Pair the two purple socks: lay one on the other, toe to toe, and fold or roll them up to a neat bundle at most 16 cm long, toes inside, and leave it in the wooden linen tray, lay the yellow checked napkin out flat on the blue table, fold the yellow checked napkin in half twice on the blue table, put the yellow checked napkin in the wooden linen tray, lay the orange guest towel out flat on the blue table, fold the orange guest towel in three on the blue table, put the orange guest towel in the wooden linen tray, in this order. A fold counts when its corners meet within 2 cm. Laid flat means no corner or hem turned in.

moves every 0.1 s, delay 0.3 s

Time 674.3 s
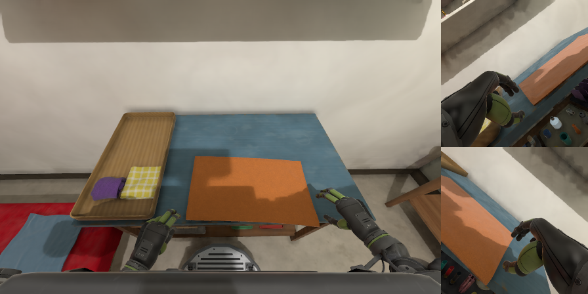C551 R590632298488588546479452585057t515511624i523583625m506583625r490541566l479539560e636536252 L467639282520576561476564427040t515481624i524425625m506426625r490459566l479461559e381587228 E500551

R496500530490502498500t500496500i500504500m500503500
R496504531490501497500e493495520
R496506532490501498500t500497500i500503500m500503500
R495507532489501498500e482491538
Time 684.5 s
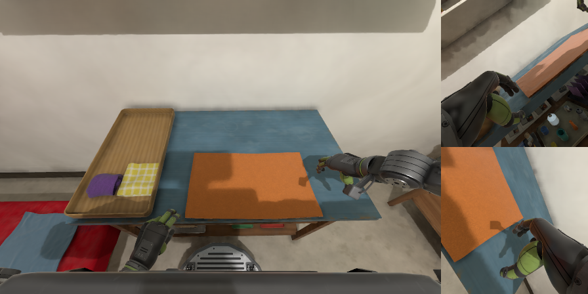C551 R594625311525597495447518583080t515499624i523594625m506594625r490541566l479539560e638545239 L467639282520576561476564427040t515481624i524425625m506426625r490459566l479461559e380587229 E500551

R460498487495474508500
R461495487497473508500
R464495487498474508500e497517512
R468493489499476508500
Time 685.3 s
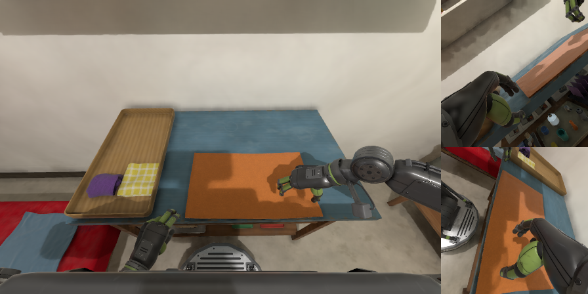C551 R563623299509600497404510526080t515499624i523594625m506594625r490541566l479539560e636564248 L467639282520576561476564427040t515481624i524425625m506426625r490459566l479461559e381587229 E500551

R488496495500491504500
R493496497500494502500
R497498499500497501500
hold
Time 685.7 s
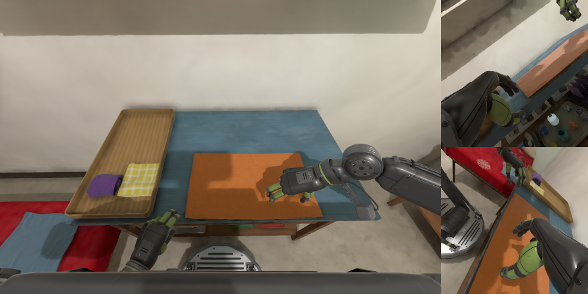C551 R554621296501600500400501502080t515499624i523594625m506594625r490541566l479539560e635567251 L467639282520576561476564427040t515481624i524425625m506426625r490459566l479461559e381588229 E500551

hold
L500499501t500501500i500499500m500499500
L502496506499504501500t500502500i500498500m500497500
L505493513498508501500t500505500i500495500m500495500
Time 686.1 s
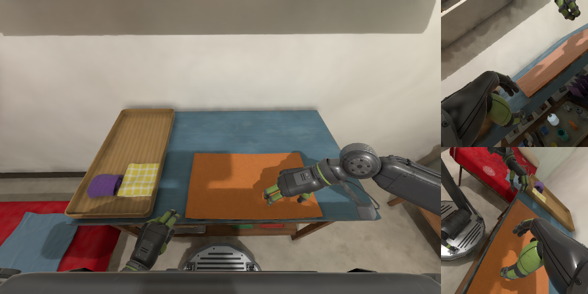C551 R553621295500600500400500500080t515499624i523594625m506594625r490541566l479539560e635568251 L467639282520576561476564427040t515481624i524425625m506426625r490459566l479461559e381588229 E500551

L507491518497510501500
L508490520497510501500t500505500i500495500m500496500
L510488521497510501500m500497500
L511488522497510501500t500505500i500496500m500495500
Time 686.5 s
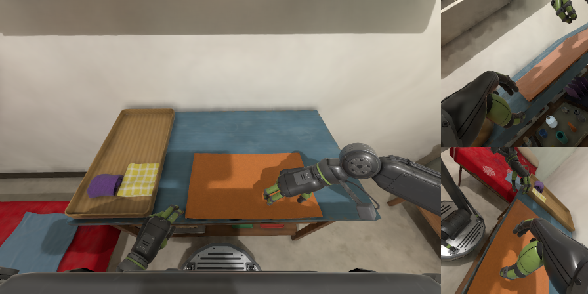C551 R553621295500600500400500500080t515499624i523594625m506594625r490541566l479539560e635568251 L469637286525578557468562428048t515485624i524421625m506421625r490459566l479461559e379584232 E500551

L513488523498510501500i500497500
L514489523498510502500t501504500i500497500m500497500
L517489524496511503500
L521490525495513505500t500502500i500498500m500498500
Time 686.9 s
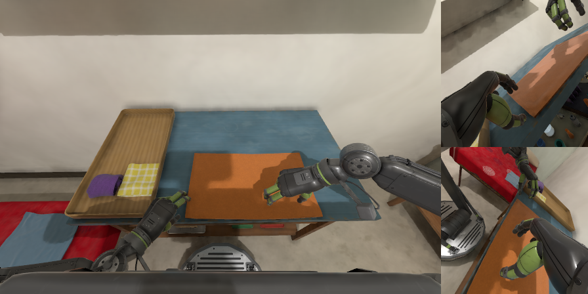C551 R553621295500600500400500500080t515499624i523594625m506594625r490541566l479539560e635568251 L475632297532581549455558432059t514490624i524417625m506416625r490459566l479461559e378582238 E500551

L526490526495514506500
L530490526495514506500t500502500i500498500m500498500
L533491527495514506500e518495559
Re501496501 L535491528495514506500t500502500i500498500m500498500
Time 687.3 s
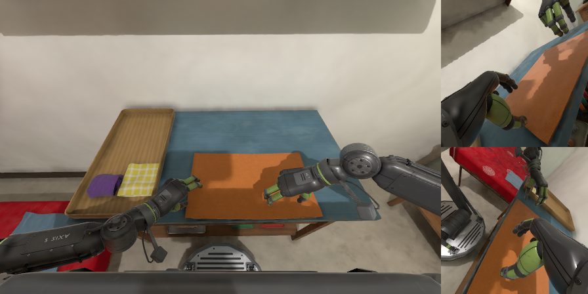C551 R553621295500600500400500500080t515499624i523594625m506594625r490541566l479539560e635568251 L483629306534586538441551438063t515492624i524415625m506414625r490459566l479461559e380583252 E500551

L537491528495514506500
L538491527495514506500t500502500i500498500m500498500
L537493525494513506500
L535492524494513506500t500502500i500498500m500498500
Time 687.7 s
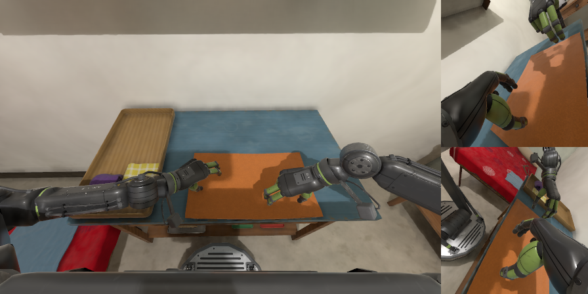C551 R553621295500600500400500500080t515499624i523594625m506594625r490541566l479539560e635567251 L500625319532592523423539450067t515494624i524412625m506412625r490459566l479461559e390579277 E500551

L535492522496512506500
L535493521498510506500t500502500i500498500m500498500e549455539
L536495520499509507500
L536496519499509507500t500502500i500498500m500498500
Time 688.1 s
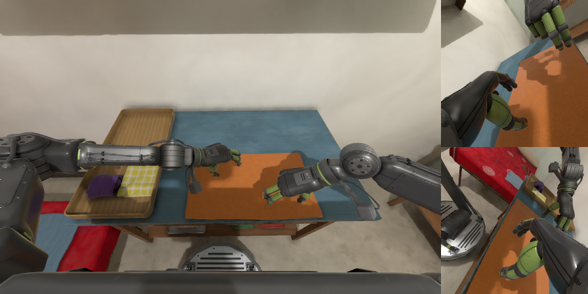C551 R553621295500600500400500500080t515499624i523594625m506594625r490541566l479539560e635567251 L514623327527596512412530462070t515496624i524411625m506410625r490459566l479461559e407563300 E500551

L531496516499508505500e561450516
L524496515500505504500e542479508
L521496513499504504500t500501500i500499500m500499500e523511505
L524497512499507505500t500501500
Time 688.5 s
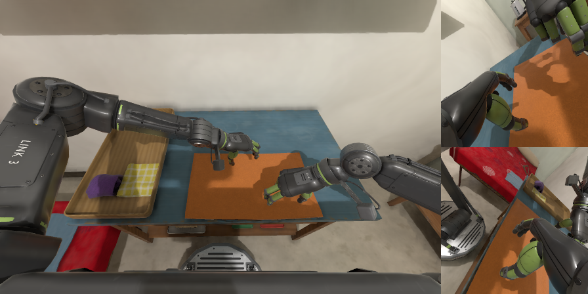C551 R553620295500600500400500500080t515499624i523594625m506594625r490541566l479539560e635567251 L528622336519598507405520474074t515498625i524409625m507408625r490459566l479461559e433541311 E500551

L530498514499509506500t500502500i500498500m500499500
L533498515499509506500m500499500
L532497514499510506500m500498500
L527496512499510506500t500501500
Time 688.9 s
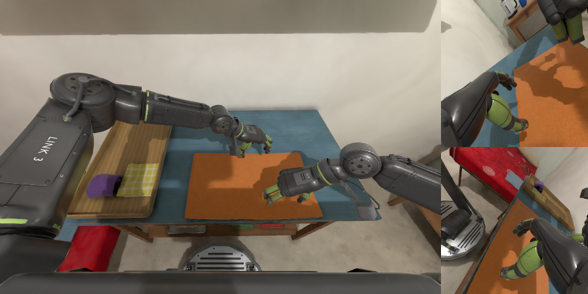C551 R553620295500600500400500500080t515499624i523594625m506594625r490541566l479539560e635567251 L540621342512599504402512483076t515499624i524408626m507408625r490459566l479461559e444549313 E500551

L521496510499509507500e544516493
L513498506500506505500
L504500501500503502500
L499498501
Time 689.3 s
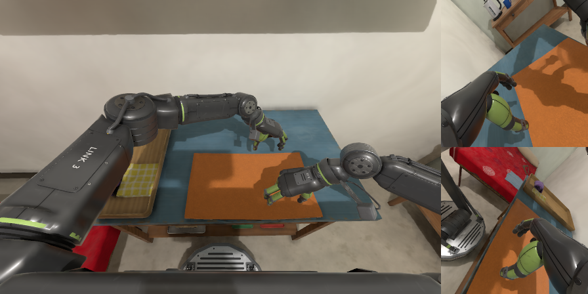C551 R553620295500600500400500500080t515499624i523594625m506594625r490541566l479539560e634567251 L551620348502600500400502498079t515501624i524406625m507406625r490459566l479461559e462557312 E500551

hold
hold
R499502499 L500502498
R500509499e500507499 L500509498e502511499
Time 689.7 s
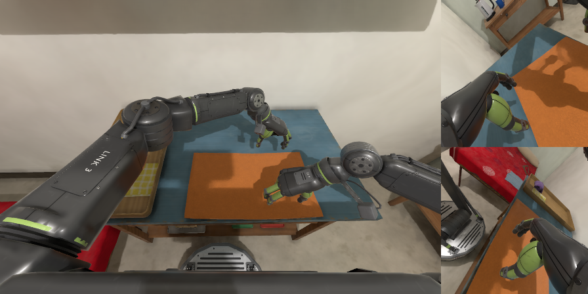C551 R553620295500600500400500500080t515499624i523594625m506594625r490541566l479539560e634567251 L552619349500600500400500500080t515501624i524406625m507406625r490459566l479461559e466558311 E500551

R499516499e500515499 L499516499e502519499
R499519499e500518500 L498519499e501521499
R499515500e501517500 L499515499e501517500
R499508499 L499508499
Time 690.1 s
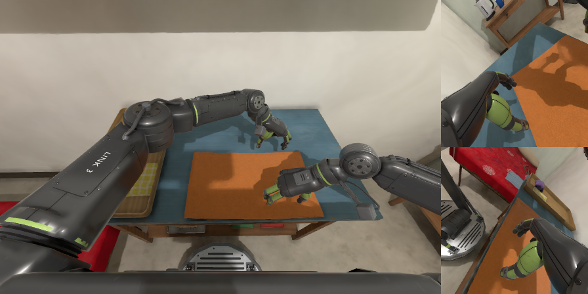C551 R553621295500600500400500500080t515499624i523594625m506594625r490541566l479539560e634566251 L553621348500600500400500500080t515501624i524406625m507406625r490459566l479461559e466559311 E500551

hold
hold
hold
hold
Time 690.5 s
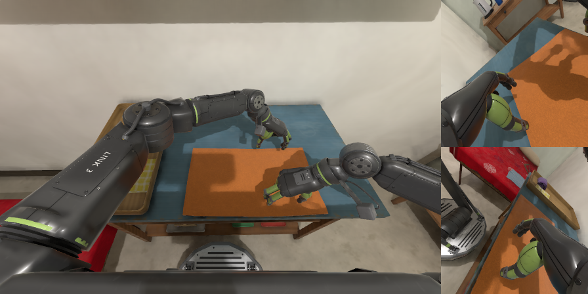C551 R553620295500600500400500500080t515499624i523594625m506594625r490541566l479539560e634567251 L553620348500600500400500500080t515501624i524406625m507406625r490459566l479461559e466559311 E500551

R499503499 L499503500
R499508499 L499507500e503511498
R499511499 L500511500
R500512499 L500513500500500499500
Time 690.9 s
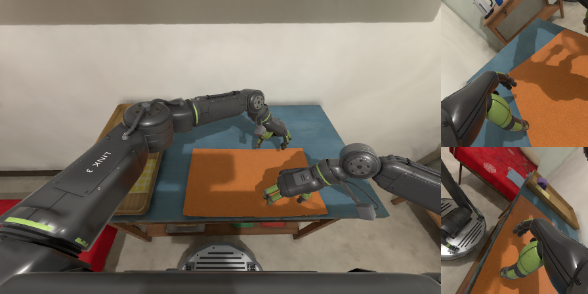C551 R553621295500600500400500500080t515499624i523594625m506594625r490541566l479539560e634567251 L553621349500600500400500500080t515501624i524406625m507406625r490459566l479461559e466560311 E500551

R500513498500500501500 L499513501
R499514498 L498514501
R499514499 L499513501
R499513498 L499512500
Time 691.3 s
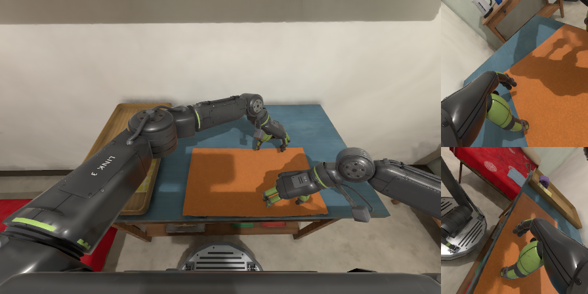C551 R553626295499600499400499500080t515499624i523594625m506594625r490541566l479539560e634569250 L553626349501600500400501500080t515501624i524406625m507406625r490459566l479461559e468564310 E500551

R499511498 L499510500
R499508499 L499508500500500499500
hold
L499500499
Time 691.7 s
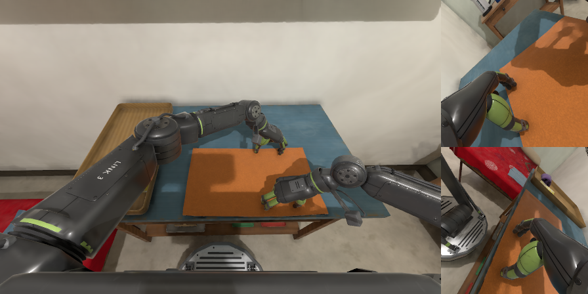C551 R553632294499600499400499500080t515499624i523594625m506594625r490541566l479539560e633571250 L553632350501600500400501500080t515501624i524406625m507406625r490459566l479461559e469568308 E500551

Rm500501501
Ri501500500
hold
Ri501501500
Rt500502500i500499500
R499500499t500508501i500496501m500497500r500500499l500500499 Lt500492501i499503501m500504500r500500499
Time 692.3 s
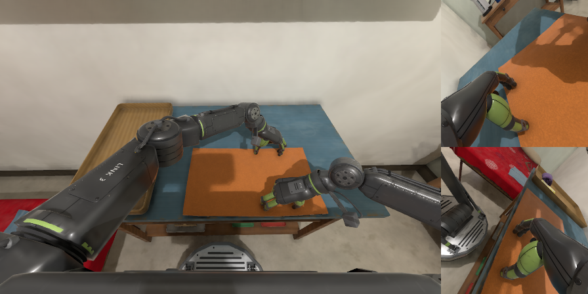C551 R553633295499600500400499500080t515499624i524594625m507594626r490541566l479539560e633571251 L553633350502600500400502500080t515501624i524406625m507406625r490459566l479461559e470569308 E500551

Rt500514501i499493501m500494500r500500497l500500497 Lt501485501i499507501m500507500r500500497l501499498
Rt500516501i499492501m500492500l501500497 Lt501479500i499510500m500510499
Rt501515500i499492500m500492499r500500497 Lt501482499i500509499m500509499r500500497l501499497
Rt501514499i500492500m500492499r500500497l501501498 Lt501485498i500508499m500508499r500500497
Ri500493499l501500498 Li500507499m500507499l500500498
Rt500506499i500493499m500494500r500500497l500500498 Lt500499500i500502500m500502500r500500499l501500500
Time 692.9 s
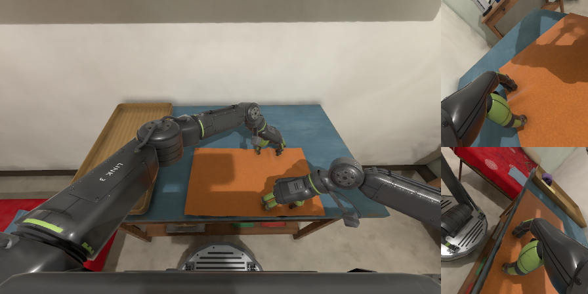C551 R553633295499600500400499500059t515512625i523587626m507587625r490541563l479539557e633571251 L553633350502600500400502500053t516484625i523416626m507415625r490459563l479460557e470569308 E500551

Ri500493499m500494500l500500498 Lt499510501i500496500m500496501r500500502l500500502
Rr500501497l500500498 L499499499t499516500i500492500m500492501r500499503l500501503
Rt499500500i500496500l500501499 Lt499516500i500492500r500499503
Rm500498500r500501500l500501500 Lt500513499m500495500r500500502l500500502
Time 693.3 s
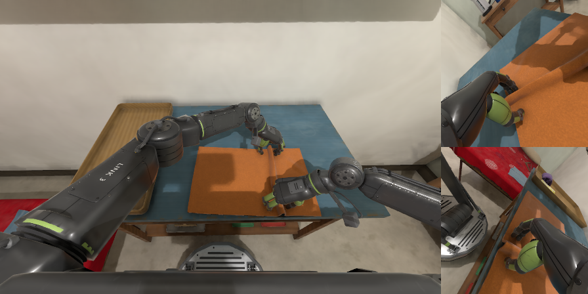C551 R553633295499600500400499500042t515521624i523578625m507578625r490541559l479540554e633571250 L553633350502600500400502500048t515481624i523418625m507418625r490459563l479460557e470569308 E500551

Rt500499500r500500502l500500502 Lt500509500i500498500m500497501
Rr500500503 Lt500506500m500497501r500501501l500500501
Lt500500501i500501500m500499500
Rt500497500i501501500m500502500r500500502l500500502 Lt501489500i500504500m500504499l500500499
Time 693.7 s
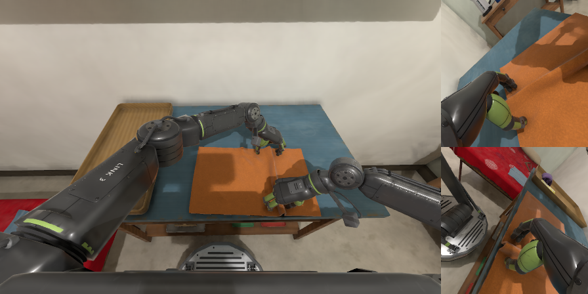C551 R553633294499600500400499500040t515520624i523576625m506576625r490541560l479540554e633571250 L553633350502600500400502500069t515497624i523412625m507412625r490459565l479461559e470569308 E500551

Rt500492501i501506501m500506501r500499503l501499503 Lt501481500i500508500m500508499r500500497l500500497
Rt500489500i500509500m500509500r500499505 Lt501476498i500510500m499511499l501500497
Rt500489500i500509500m500508500r500499503l500499503 Li500509499m500509499r500500497l501499497
Rt500491500i500507500m500506501r500500502 Lt500491499i500507500m500507500r500500497l501499498
